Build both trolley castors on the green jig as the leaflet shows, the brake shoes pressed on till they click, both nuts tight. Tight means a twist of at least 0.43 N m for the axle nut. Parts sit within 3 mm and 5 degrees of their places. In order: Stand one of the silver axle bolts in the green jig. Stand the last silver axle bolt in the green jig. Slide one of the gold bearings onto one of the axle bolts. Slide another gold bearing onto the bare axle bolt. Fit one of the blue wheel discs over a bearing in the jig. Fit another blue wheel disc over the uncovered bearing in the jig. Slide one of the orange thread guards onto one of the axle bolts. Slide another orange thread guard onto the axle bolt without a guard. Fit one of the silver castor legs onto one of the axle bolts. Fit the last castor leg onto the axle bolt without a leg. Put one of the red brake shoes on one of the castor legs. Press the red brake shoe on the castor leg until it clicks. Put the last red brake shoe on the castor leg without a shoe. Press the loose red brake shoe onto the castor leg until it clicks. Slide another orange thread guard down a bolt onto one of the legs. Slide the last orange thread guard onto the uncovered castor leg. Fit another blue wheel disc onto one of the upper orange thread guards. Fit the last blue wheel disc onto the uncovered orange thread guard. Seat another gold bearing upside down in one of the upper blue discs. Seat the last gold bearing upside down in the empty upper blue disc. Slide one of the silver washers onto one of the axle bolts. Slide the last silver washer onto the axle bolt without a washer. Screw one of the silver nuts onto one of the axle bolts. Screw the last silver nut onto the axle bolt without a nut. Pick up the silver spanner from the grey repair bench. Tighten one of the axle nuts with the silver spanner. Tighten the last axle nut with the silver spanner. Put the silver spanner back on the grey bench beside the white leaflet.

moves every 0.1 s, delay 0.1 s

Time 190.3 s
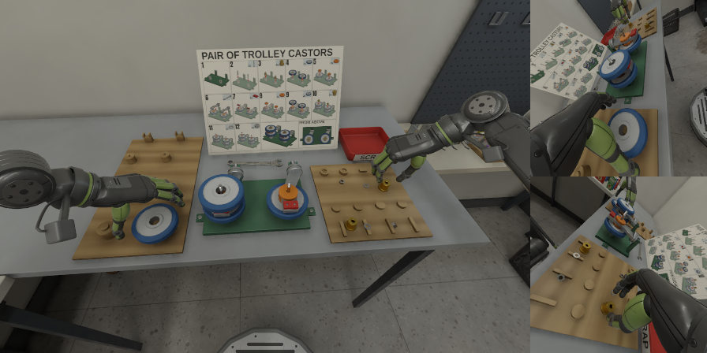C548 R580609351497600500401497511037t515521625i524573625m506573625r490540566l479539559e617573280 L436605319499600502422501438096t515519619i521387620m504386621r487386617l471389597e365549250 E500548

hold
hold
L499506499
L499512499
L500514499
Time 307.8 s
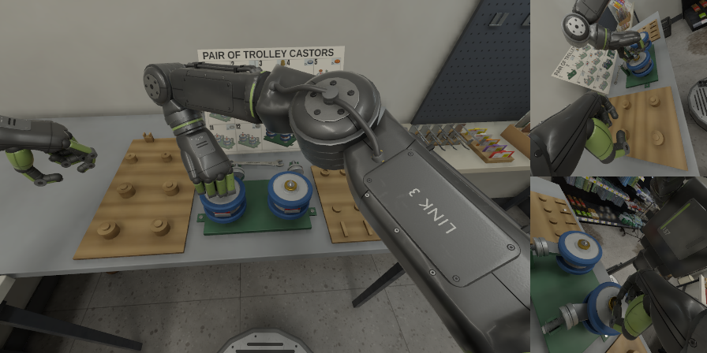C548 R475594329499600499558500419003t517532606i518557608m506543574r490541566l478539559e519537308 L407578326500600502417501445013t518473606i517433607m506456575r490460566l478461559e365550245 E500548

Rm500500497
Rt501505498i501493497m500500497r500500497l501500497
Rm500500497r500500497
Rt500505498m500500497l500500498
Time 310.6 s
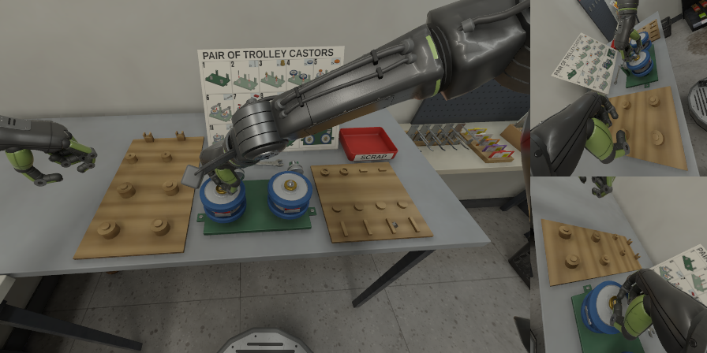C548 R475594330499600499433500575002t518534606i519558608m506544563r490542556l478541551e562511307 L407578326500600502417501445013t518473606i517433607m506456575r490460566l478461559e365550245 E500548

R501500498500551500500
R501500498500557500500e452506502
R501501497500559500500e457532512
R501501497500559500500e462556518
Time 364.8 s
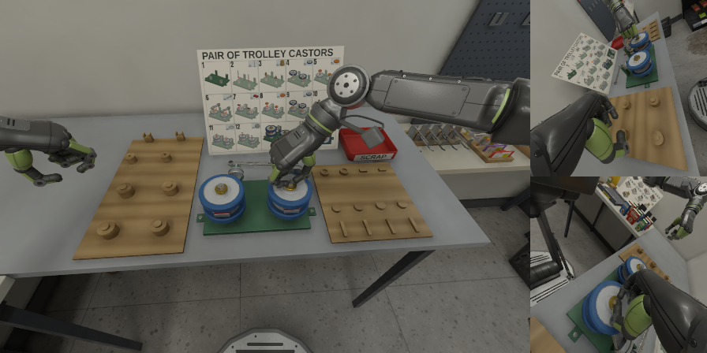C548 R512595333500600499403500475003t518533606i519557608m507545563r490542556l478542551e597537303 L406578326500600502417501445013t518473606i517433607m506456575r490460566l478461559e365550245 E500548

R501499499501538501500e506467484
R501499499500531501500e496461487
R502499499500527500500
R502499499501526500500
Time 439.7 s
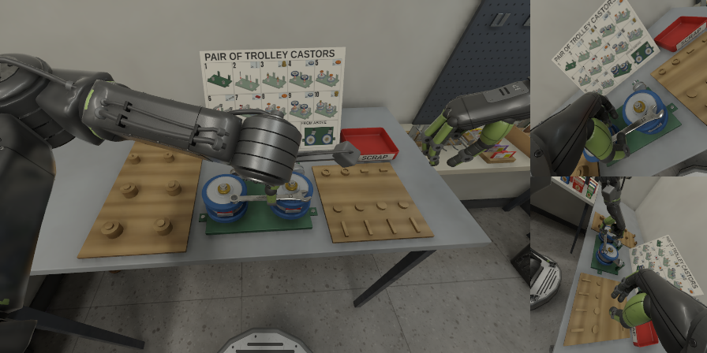C548 R579569327500600499406500535015t515532624i524561626m506562626r490540566l478539560e629547258 L501588326499600501505501400016t517475607i517433608m506456574r490460567l479461560e427534314 E500548

L499511499i500501500
L499518499t500498499i500503499m500500499r500499499l500500499
L499519499t501495499i501505498m500500497r500500497l500500497
L499515498t500500501i500499500m500500501r500499500l501500500e504505501
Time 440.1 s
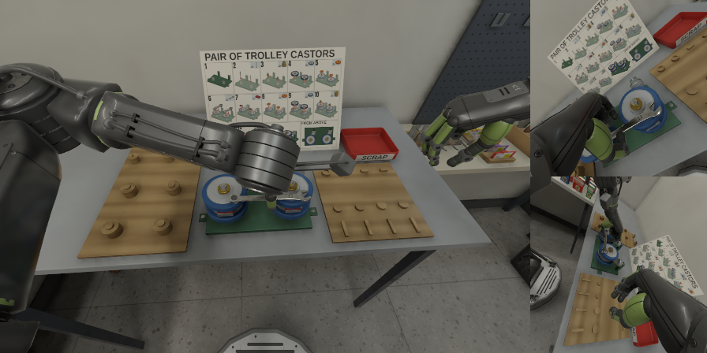C548 R579569327500600499406500535015t515532624i524561626m506562626r490540566l478539560e629547258 L501593326499600501505501400013t517473606i518435607m506457573r490460566l478461559e427537315 E500548

L499507498t500500501m500500502r500500501l500500501e501502501
Lm500500502e502499500
L499499499
Lt500495500i500505501
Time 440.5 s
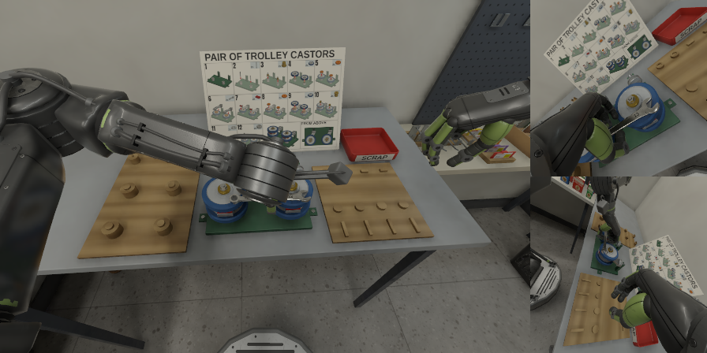C548 R579569327499600500406500535015t515532624i524561626m506562626r490540566l478539560e629547258 L501596326499600501505501400012t517472607i517434607m506457575r490460566l478461559e427538315 E500548

Li500505500
Li500505500
Li501505500
Li500505500
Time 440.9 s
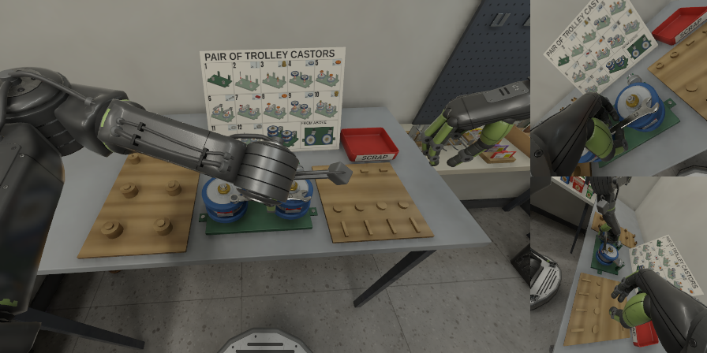C548 R579569327500600499406500535015t515532624i524561626m506562626r490540566l478539560e629547258 L501596326499600501505501400005t517468607i518439608m506457574r490460566l478461560e428538315 E500548

Lt500504500i500505500
Li500505500
Lt500500499i500501499
Lt501495499i501502498m500500499r500500499l501500499
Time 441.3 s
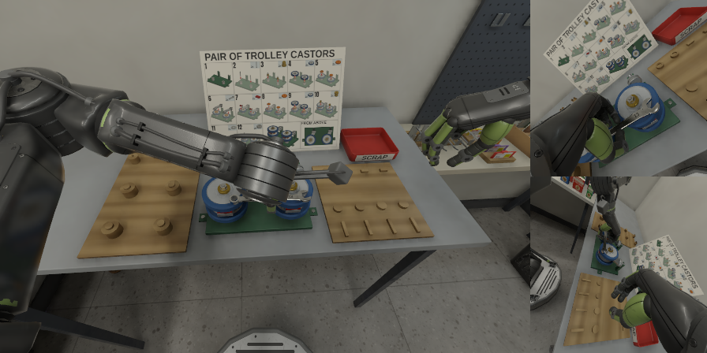C548 R579569327500600499406500535015t515532624i524561626m506562626r490540566l478539560e629547258 L501596326499600501505501400005t517471607i519444608m506457574r490460566l478461560e427538315 E500548

Lt501492498i501504497m500500497r500500497l501500497
hold
Lt501493497i501506497m500500497r500500497l501500497
Lm500500497r500500497
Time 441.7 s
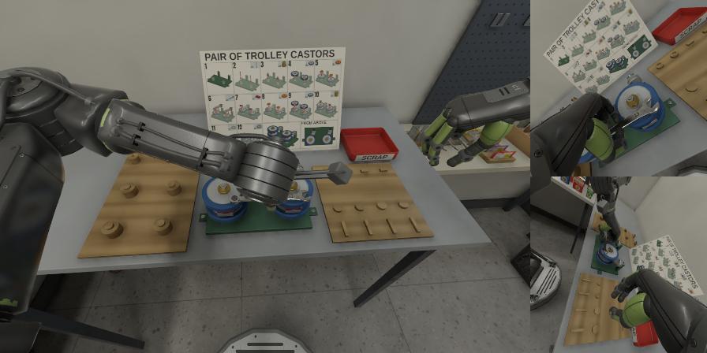C548 R579569327500600500406500535015t515532624i524561626m506562626r490540566l478539560e629547258 L501596326499600501505501400003t517467607i519443608m506457572r490460563l479461557e427538315 E500548

Li501507496m500500497r500500497l501499498
Lm500500497r500500497l500500498
hold
Lm500500497r500499497l500500498
L499499499
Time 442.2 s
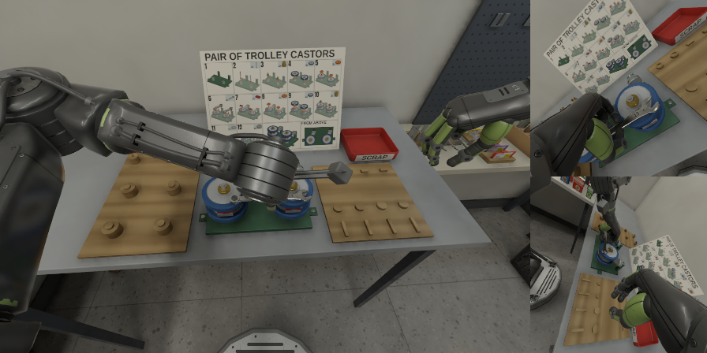C548 R579569327500600499406500535015t515532624i524561626m506562626r490540566l478539560e629547258 L501596326499600501505501400002t517467607i518443608m506457567r490460560l479460554e427538315 E500548

L499498499m500500497l500499498
L499497499
L499496499m500499498r500499499l500499499
L499495499
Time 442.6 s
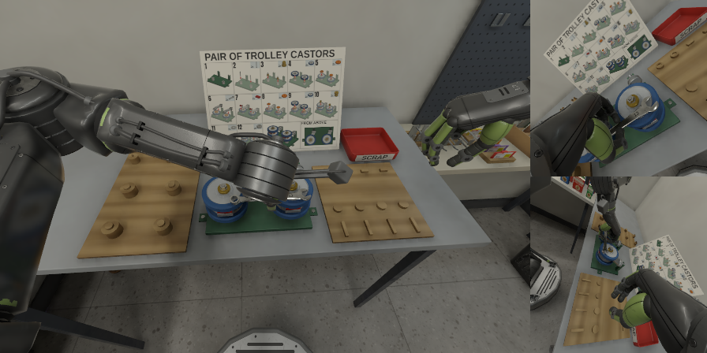C548 R579569327500600499406500535015t515532624i524561626m506562626r490540566l478539560e629547258 L501596326499600501505501400003t518467607i518443608m506457564r490459557l478460552e427538315 E500548

L499493499
L499491500t500494496r499499499l500499500
L499488500
L499486499
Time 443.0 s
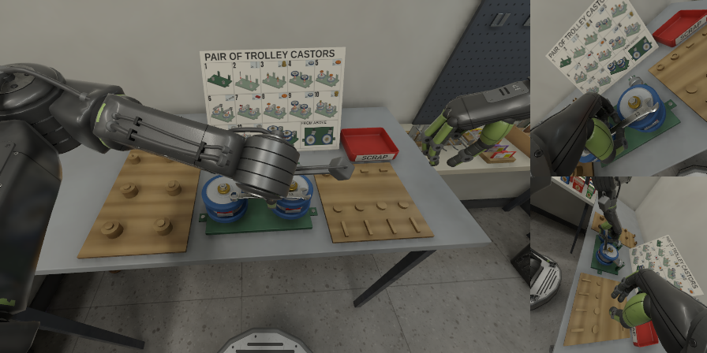C548 R579569326500600499406500535015t515532624i524561626m506562626r490540566l478539560e629547258 L501594326499600501505501400003t518467607i518443608m506456563r490458557l478459551e427537315 E500548

L499485499
L499487499
L499490499
L499493499
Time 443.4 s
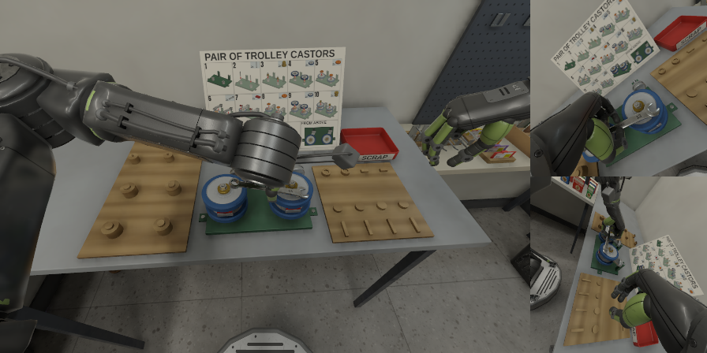C548 R579569326500600499406500535015t515532624i524561626m506562626r490540566l478539560e629547258 L501588326499600501505501400003t518467607i518443608m506456563r490458556l478458551e427534314 E500548

hold
L499498499
hold
hold
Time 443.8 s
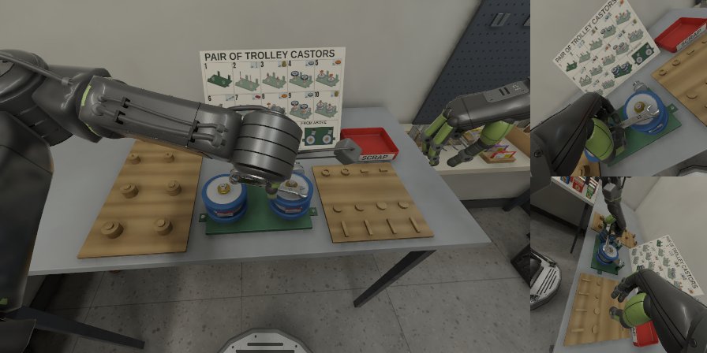C548 R579569327500600499406500535015t515532624i524561626m506562626r490540566l478539560e629547258 L501587326499600501505501400003t518467607i518443608m506456563r490458556l478458551e427533314 E500548

L497503499
L495508499
L495512499
L496513498
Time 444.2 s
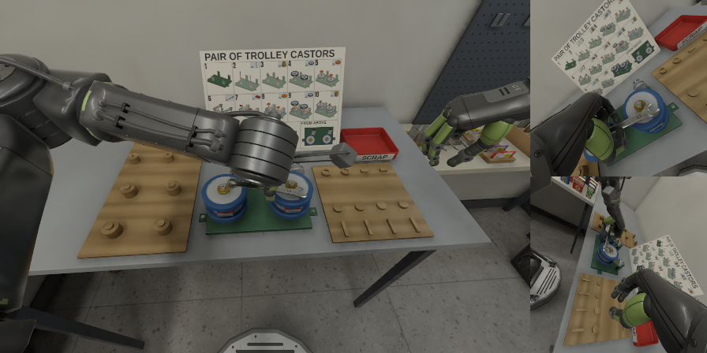C548 R579569327499600499406500535015t515532624i524561626m506562626r490540566l478539560e629547258 L500589326499600501505501400003t518467607i518443608m506456563r490458556l478458551e426534314 E500548

L497512498
L497511499
L498509499
L499506499
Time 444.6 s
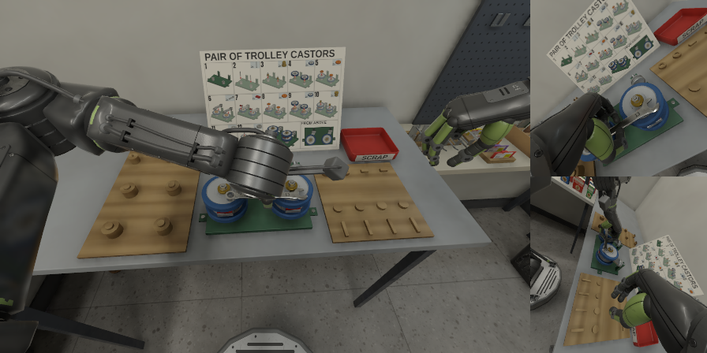C548 R579569327500600499406500535015t515532624i524561626m506562626r490540566l478539560e629547258 L499595326499600501505501400003t518467607i518443608m506456563r490458556l478458551e425538315 E500548

L499504498
Lt499496497i501505497r500499500
Lt500499499i501502499r500499500
Lt500501500i500499500r500501500
